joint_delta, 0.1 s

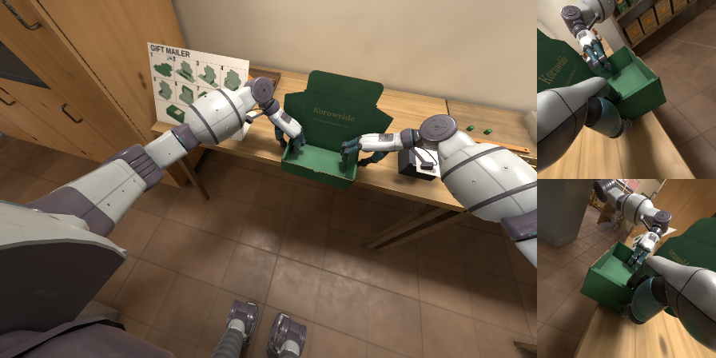R joints 65 45 -54 88 104 -63 -67, 687 -151 828, 1 23 -97, 4 97 23, 28, tips 22 43 152, 28 90 152, 6 91 152. L joints 61 33 -44 86 82 -76 -61, 697 108 801, 0 -4 -100, 3 100 -4, 4, tips 22 -55 151, 30 -79 154, 7 -80 153. Torso joints 487. Base. Head 18 59. Camera 174 20 1436, 49 16 -86, 31 -95 0

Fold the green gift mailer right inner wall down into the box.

R501499500499500499500499t500502500i500502500m500500500 L498499497497494503498497t504479490i500511497m499507497 B500500500
